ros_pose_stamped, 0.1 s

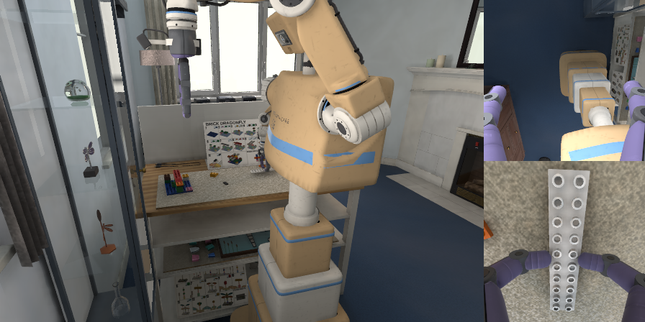R -57 -599 25, 0 0 -100, -3 100 0, 26, tips 0 -21 129, 0 21 130. L 396 182 545, 4 0 -100, 0 -100 0, 126, tips 0 75 146, 0 -74 147. Base. Camera 420 795 641, -22 -91 -35, -97 24 -1
right_pose: {position: {x: -0.0573, y: -0.5994, z: 0.0252}, orientation: {x: 0.016, y: -1.000, z: 0.002, w: 0.000}}
right_gripper: {position: 0.0255}
right_thumb: {thumb_x: 0.0000, thumb_y: -0.0209, thumb_z: 0.1294}
right_index: {index_x: 0.0000, index_y: 0.0212, index_z: 0.1297}
left_pose: {position: {x: 0.3964, y: 0.1823, z: 0.5448}, orientation: {x: -1.000, y: 0.000, z: -0.022, w: 0.000}}
left_gripper: {position: 0.1261}
left_thumb: {thumb_x: 0.0000, thumb_y: 0.0745, thumb_z: 0.1460}
left_index: {index_x: 0.0000, index_y: -0.0741, index_z: 0.1465}
base: {forward: 0.0000, left: 0.0000, turn_left: 0.000}

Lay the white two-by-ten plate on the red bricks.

right_pose: {position: {x: -0.0206, y: -0.5919, z: 0.0407}, orientation: {x: 0.016, y: -1.000, z: 0.001, w: 0.001}}
right_gripper: {position: 0.0108}
right_thumb: {thumb_x: 0.0000, thumb_y: -0.0159, thumb_z: 0.1274}
right_index: {index_x: 0.0000, index_y: 0.0141, index_z: 0.1274}
left_pose: {position: {x: 0.3967, y: 0.1823, z: 0.5447}, orientation: {x: -1.000, y: 0.000, z: -0.022, w: 0.000}}
